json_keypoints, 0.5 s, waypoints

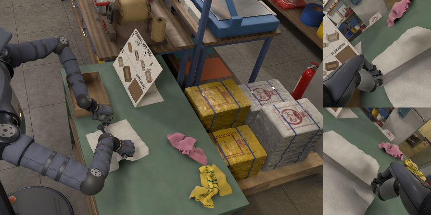R 551 -113 906, 2 1 -100, 98 18 2, 0, tips 14 36 123, 23 48 125, 3 46 123, -10 43 56, -22 42 51. L 517 113 905, 3 -1 -100, -99 -12 -2, 0, tips 16 -35 125, 24 -48 125, 7 -46 125, -10 -43 56, -22 -41 51. Base. Camera 226 -1037 2270, 33 62 -72, 93 -36 11
{"right": {"points": [548.6, -115.0, 1025.6, 541.1, -115.1, 905.4, 560.7, -111.4, 905.8], "thumb": [14.1, 36.3, 123.4], "index": [23.1, 47.6, 124.8], "middle": [2.7, 46.2, 123.3], "ring": [-10.2, 43.0, 56.0], "little": [-21.9, 42.1, 50.9]}, "left": {"points": [514.0, 114.1, 1025.0, 507.2, 111.4, 904.8, 527.0, 113.8, 905.3], "thumb": [16.2, -35.2, 124.6], "index": [24.2, -47.8, 124.9], "middle": [7.0, -46.4, 125.1], "ring": [-9.7, -43.2, 55.6], "little": [-21.9, -41.4, 50.9]}, "base": [0.0, 0.0, 0.000]}

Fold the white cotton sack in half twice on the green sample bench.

{"right": {"points": [529.7, -116.3, 1064.9, 517.9, -115.7, 945.0, 537.6, -112.7, 944.8], "thumb": [17.4, 55.8, 115.8], "index": [19.6, 36.0, 119.9], "middle": [5.0, 39.6, 119.1], "ring": [-10.4, 43.3, 55.9], "little": [-21.2, 41.8, 51.0]}, "left": {"points": [502.1, 115.5, 1065.1, 490.7, 111.9, 945.2, 510.6, 113.6, 945.0], "thumb": [17.9, -59.7, 114.7], "index": [19.7, -36.3, 119.7], "middle": [4.3, -37.0, 119.2], "ring": [-9.8, -42.8, 55.7], "little": [-21.5, -41.2, 51.2]}}
